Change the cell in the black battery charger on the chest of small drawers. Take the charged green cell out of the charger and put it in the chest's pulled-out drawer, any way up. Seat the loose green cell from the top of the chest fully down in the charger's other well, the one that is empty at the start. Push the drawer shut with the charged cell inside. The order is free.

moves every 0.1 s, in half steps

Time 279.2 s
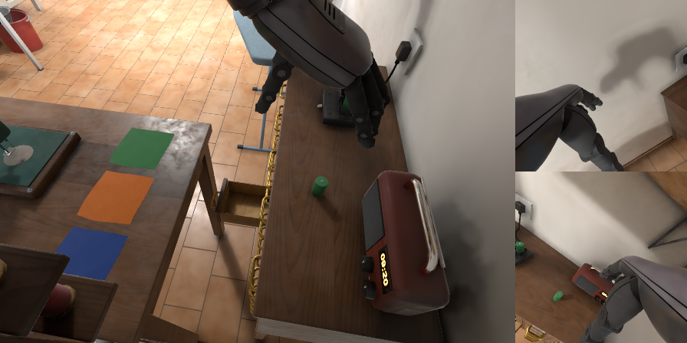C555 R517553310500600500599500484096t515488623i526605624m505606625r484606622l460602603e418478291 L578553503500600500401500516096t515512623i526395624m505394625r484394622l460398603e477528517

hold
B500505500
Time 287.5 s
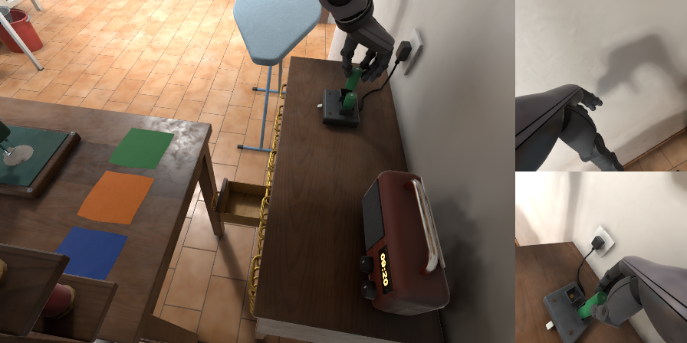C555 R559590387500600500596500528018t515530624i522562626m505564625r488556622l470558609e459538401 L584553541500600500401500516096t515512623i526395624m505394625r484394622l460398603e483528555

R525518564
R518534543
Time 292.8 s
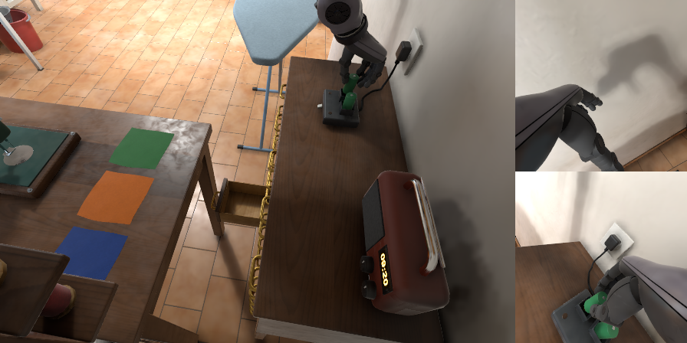C555 R562602394500600500596500528018t516530624i522562626m505563626r488556622l470558609e465537409 L584553541500600500401500516096t515512623i526395624m505394625r484394622l460398603e483528555

R500504500
R500504500
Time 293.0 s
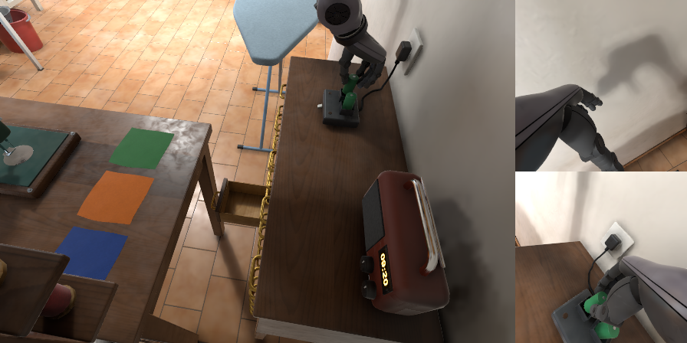C555 R562602394500600500596500528018t516530624i522562626m505563626r488556622l470558609e465537409 L584553541500600500401500516096t515512623i526395624m505394625r484394622l460398603e483528555

R500504500
R500504500
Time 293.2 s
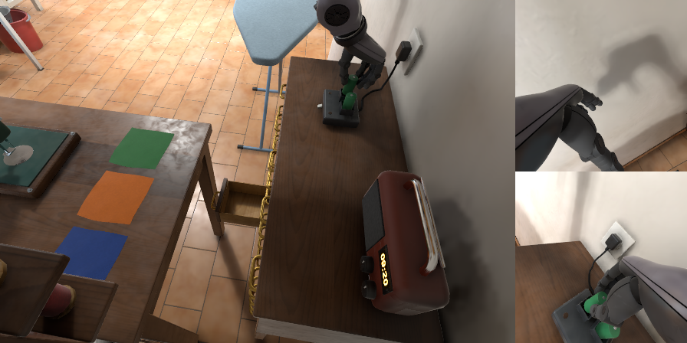C555 R562602394500600500596500528018t516530624i522562626m505563626r488556622l470558609e465537409 L584553541500600500401500516096t515512623i526395624m505394625r484394622l460398603e483528555

R500506500
R500510500
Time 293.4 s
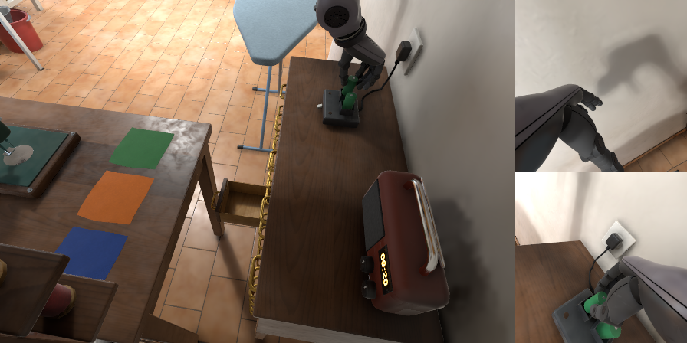C555 R562603394500600500596500528018t516530624i522562626m505563626r488556622l470558609e465537409 L584553541500600500401500516096t515512623i526395624m505394625r484394622l460398603e483528555

R500510500
R500508500
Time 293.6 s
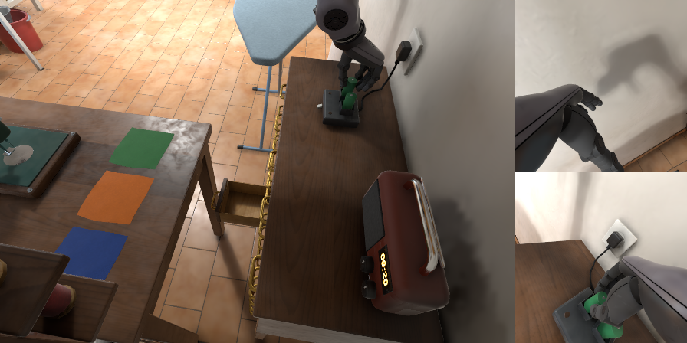C555 R562604395500600500596500528018t516530624i522562626m505563626r488556622l470558609e465537409 L584553541500600500401500516096t515512623i526395624m505394625r484394622l460398603e483528555

R500508500
R500510500
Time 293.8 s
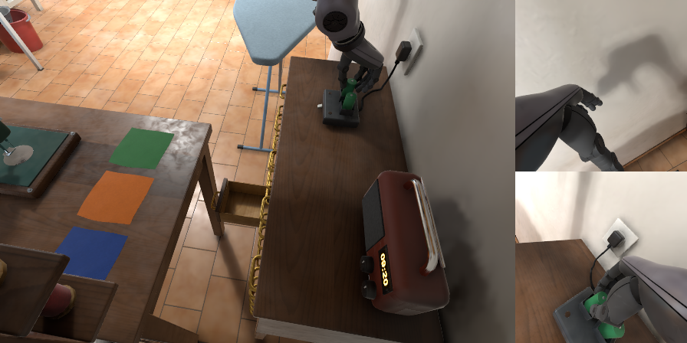C555 R562605395500600500596500528018t516530624i522562626m505563626r488556622l470558609e465537409 L584553541500600500401500516096t515512623i526395624m505394625r484394622l460398603e483528555

R500510500t500515495
R500508500
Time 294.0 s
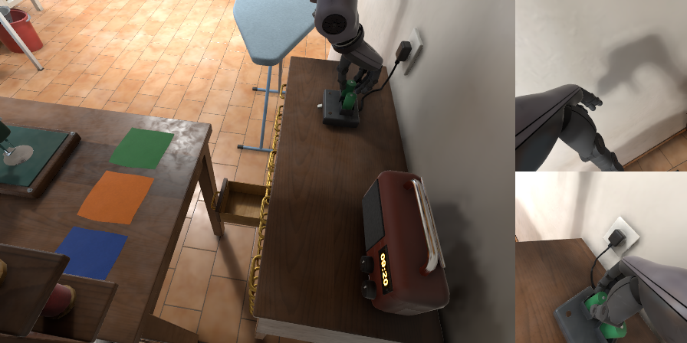C555 R562606395500600500596500528018t515530624i522562626m505563626r488556622l470558609e465537409 L584553541500600500401500516096t515512623i526395624m505394625r484394622l460398603e483528555

R500508500
R500510500t502517495i499490497m500492497
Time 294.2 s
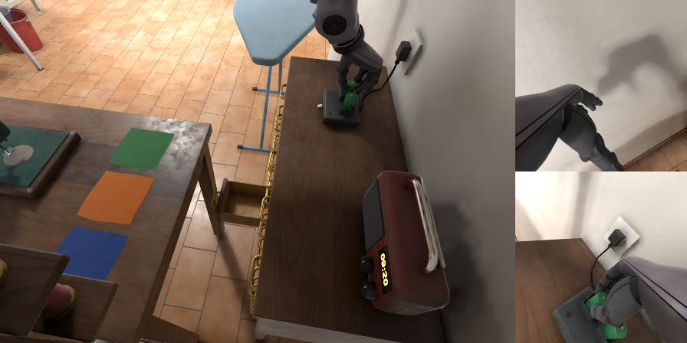C555 R562607394500600500596500528018t515529624i522561625m505563625r488556622l470558609e466537409 L584553541500600500401500516096t515512623i526395624m505394625r484394622l460398603e483528555

R500500500i499491497
R498498500m500493497
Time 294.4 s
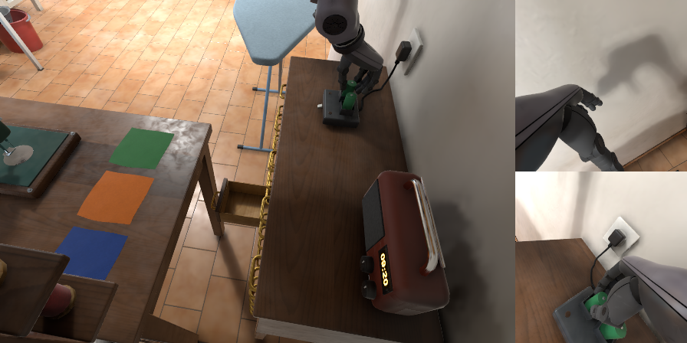C555 R562606394500600500596500528018t515529624i522561625m505563625r488556622l470558609e466537409 L584553541500600500401500516096t515512623i526395624m505394625r484394622l460398603e483528555

Rt502518495
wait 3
Rt501514496i500493498m500494498
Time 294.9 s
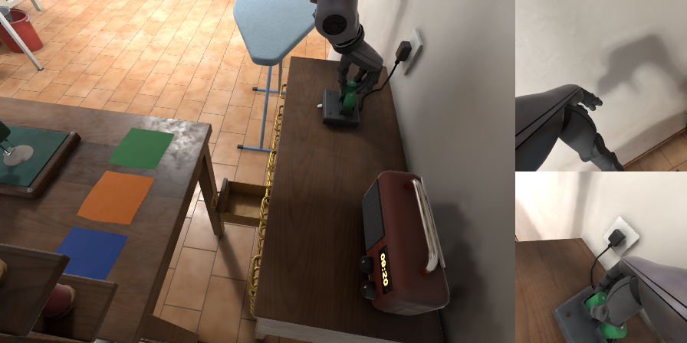C555 R562606394500600500596500528018t515529624i522561625m505563625r488556622l470558609e466537409 L584553541500600500401500516096t515512623i526395624m505394625r484394622l460398603e483528555

Rt500505499i500497499m500498499
Rt500499500i500501500m500501500
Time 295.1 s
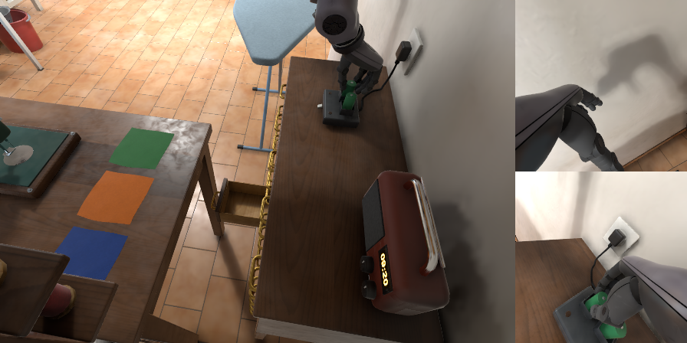C555 R562606394500600500596500528018t515529624i522562625m505563625r488556622l470558609e466537409 L584553541500600500401500516096t515512623i526395624m505394625r484394622l460398603e483528555

Rr500501500l500501500
Ri500501500m500501500r500502500l500502500
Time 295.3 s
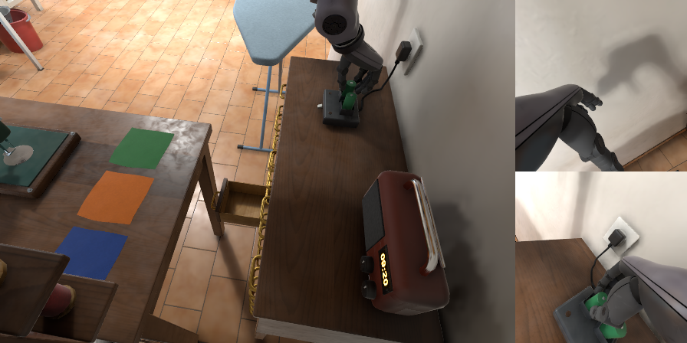C555 R562606394500600500596500528021t515527624i522563626m505564625r488556622l470558609e466537409 L584553541500600500401500516096t515512623i526395624m505394625r484394622l460398603e483528555

Rt500499500i500501500m500501500
Rt500498500i500503500m500503500r500503500l499503500
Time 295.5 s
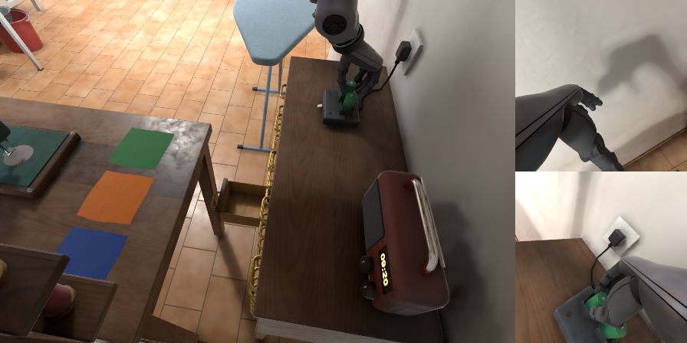C555 R562606394500600500596500528022t515527624i522563626m505565625r488558622l469559609e466537409 L584553541500600500401500516096t515512623i526395624m505394625r484394622l460398603e483528555

Rt500494500i501508500m500506500r499508500l499507500
Rt500492500i501510500m500509500r499514500l497512500
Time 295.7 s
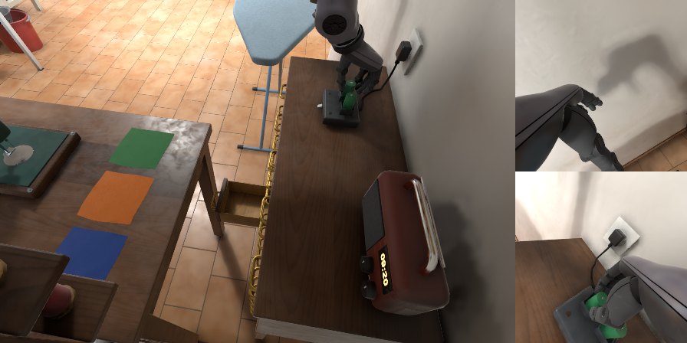C555 R562607394500600500596500528027t515525624i522566626m505568625r488561622l469562610e466537409 L584553541500600500401500516096t515512623i526395624m505394625r484394622l460398603e483528555

Ri501509500m500508500r499511500
Rr499510500l498509500
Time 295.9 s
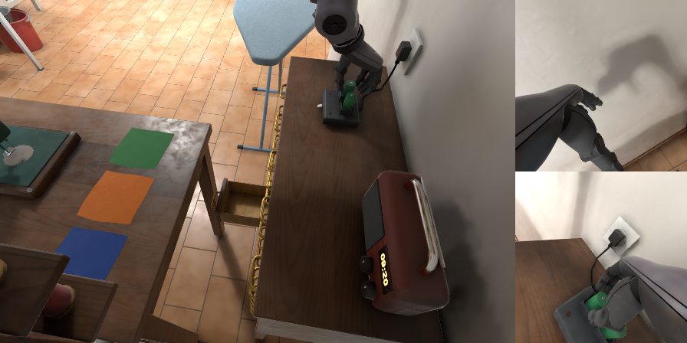C555 R562606394500600500596500528038t515520624i523573626m505574625r487570622l467570610e466537409 L584553541500600500401500516096t515512623i526395624m505394625r484394622l460398603e483528555

Rl499506500
hold
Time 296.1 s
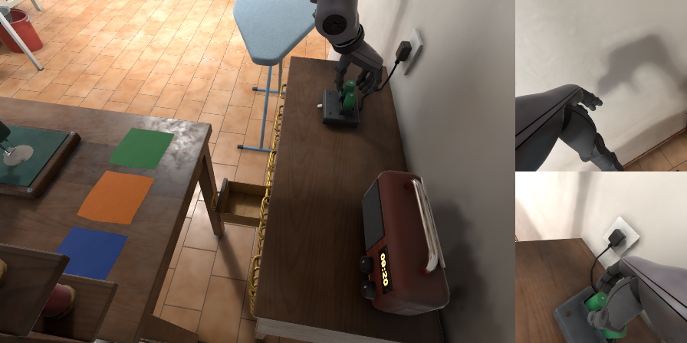C555 R562606394500600500596500528041t515519624i523575626m505575625r487574622l466575610e466537409 L584553541500600500401500516096t515512623i526395624m505394625r484394622l460398603e483528555

hold
hold
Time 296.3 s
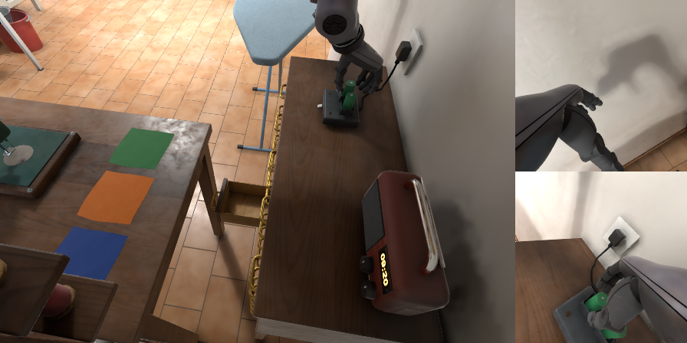C555 R562606394500600500596500528042t515518624i523575626m505576625r487575622l466576610e466537409 L584553541500600500401500516096t515512623i526395624m505394625r484394622l460398603e483528555

R498500488t500496500i500504500m500504500r500504500l499504500
R496498473t500493500i501507500m500507500r499507500l499506500
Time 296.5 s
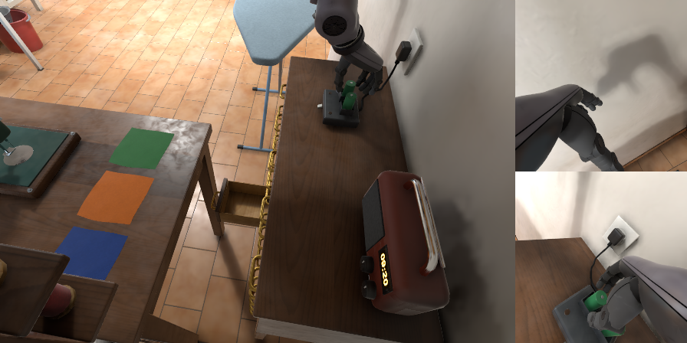C555 R562606393500600500596500528046t515517624i523577626m505578625r487577622l465578610e466537408 L584553541500600500401500516096t515512623i526395624m505394625r484394622l460398603e483528555

R494498459m500506500
R493500450l499503500
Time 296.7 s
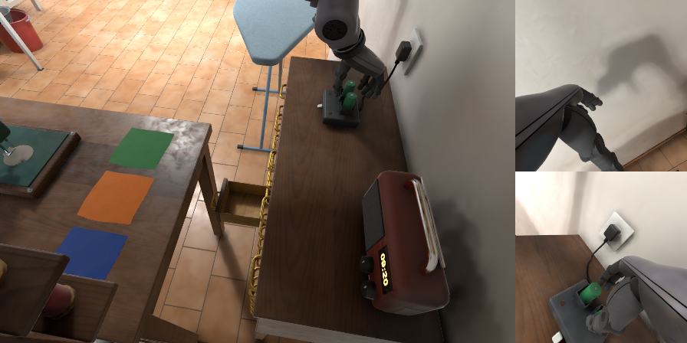C555 R561606388500600500596500528054t515512624i524582626m505582625r486582622l465582610e465537405 L584553541500600500401500516096t515512623i526395624m505394625r484394622l460398603e483528555

R493502454
R493504465
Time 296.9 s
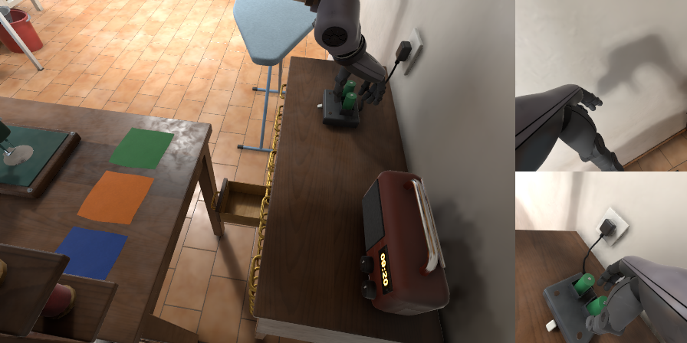C555 R560607383500600500596500528055t514512624i524582626m505582625r486582622l464583610e465537401 L584553541500600500401500516096t515512623i526395624m505394625r484394622l460398603e483528555

R497504481
hold
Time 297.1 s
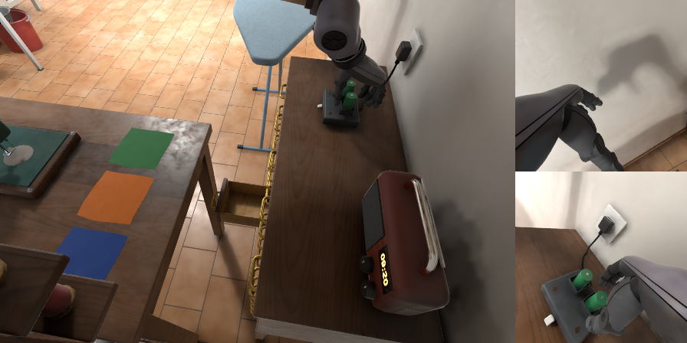C555 R560607382500600500596500528055t514512624i524582626m505582625r486582622l464583610e465537399 L584553541500600500401500516096t515512623i526395624m505394625r484394622l460398603e483528555

hold
Rt501502500i500499500m500498500r500499500
Rt501506500i500495500m500495500r500495500l501496500
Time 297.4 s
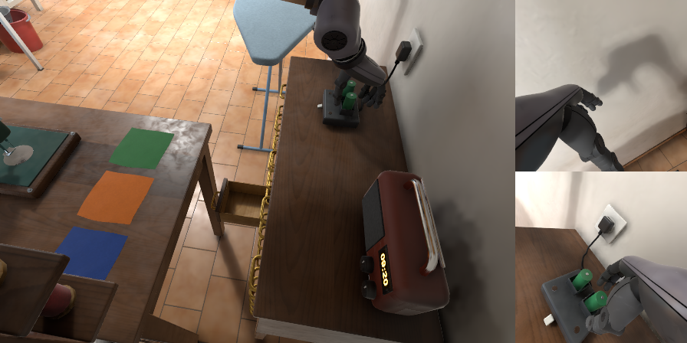C555 R560607382500600500596500528054t515512624i524582626m505581625r486582622l464583610e465537399 L584553541500600500401500516096t515512623i526395624m505394625r484394622l460398603e483528555

Rt500509500i499492500m500492500r501492500l501493500
Rt500511500i499490500m500490500r501490500l502491500
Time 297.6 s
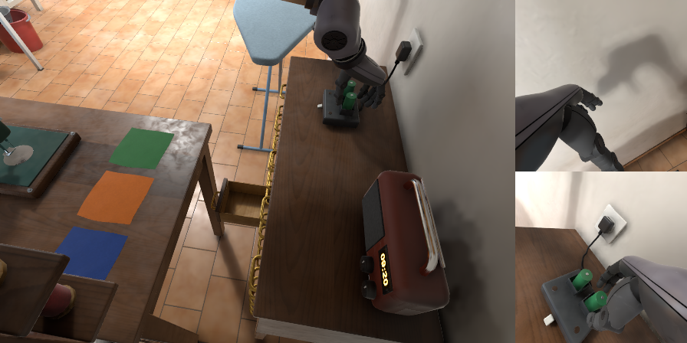C555 R560607382500600500596500528042t515518624i523576626m505576625r487576622l466577610e465537399 L584553541500600500401500516096t515512623i526395624m505394625r484394622l460398603e483528555

Rt500511500i499489500m500489500r501489500l502490500
Rt500510500i499489500m500489500r501489500l502490500
